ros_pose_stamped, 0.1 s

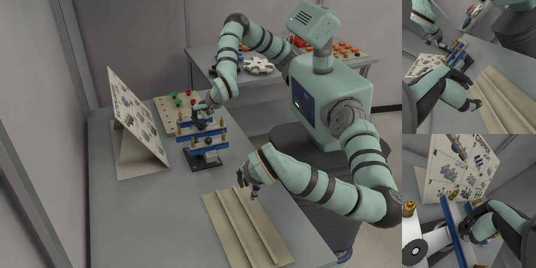R 510 6 129, 1 0 -100, 62 -78 0, 19, tips 11 22 104, 17 54 105, 3 52 105. L 441 356 140, 1 0 -100, -13 99 0, 36, tips 13 -15 104, 18 -64 105, 3 -63 105. Base. Camera 656 911 750, -13 -80 -58, -98 18 -3
right_pose: {position: {x: 0.5095, y: 0.0063, z: 0.1291}, orientation: {x: 0.945, y: 0.328, z: 0.003, w: 0.001}}
right_gripper: {position: 0.0187}
right_thumb: {thumb_x: 0.0111, thumb_y: 0.0222, thumb_z: 0.1039}
right_index: {index_x: 0.0172, index_y: 0.0544, index_z: 0.1055}
right_middle: {middle_x: 0.0031, middle_y: 0.0525, middle_z: 0.1052}
left_pose: {position: {x: 0.4413, y: 0.3556, z: 0.1399}, orientation: {x: -0.065, y: 0.998, z: 0.000, w: 0.003}}
left_gripper: {position: 0.0357}
left_thumb: {thumb_x: 0.0127, thumb_y: -0.0150, thumb_z: 0.1043}
left_index: {index_x: 0.0179, index_y: -0.0635, index_z: 0.1051}
left_middle: {middle_x: 0.0031, middle_y: -0.0632, middle_z: 0.1050}
base: {forward: 0.0000, left: 0.0000, turn_left: 0.000}

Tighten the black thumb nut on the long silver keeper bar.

right_pose: {position: {x: 0.5100, y: 0.0086, z: 0.1296}, orientation: {x: 0.945, y: 0.328, z: 0.002, w: 0.001}}
right_gripper: {position: 0.0050}
right_thumb: {thumb_x: 0.0104, thumb_y: 0.0223, thumb_z: 0.1040}
right_index: {index_x: 0.0172, index_y: 0.0536, index_z: 0.1055}
right_middle: {middle_x: 0.0031, middle_y: 0.0515, middle_z: 0.1052}
left_pose: {position: {x: 0.4415, y: 0.3565, z: 0.1395}, orientation: {x: -0.065, y: 0.998, z: 0.000, w: 0.003}}
left_gripper: {position: 0.0359}
left_thumb: {thumb_x: 0.0129, thumb_y: -0.0148, thumb_z: 0.1043}
base: {forward: 0.0001, left: 0.0000, turn_left: 0.000}
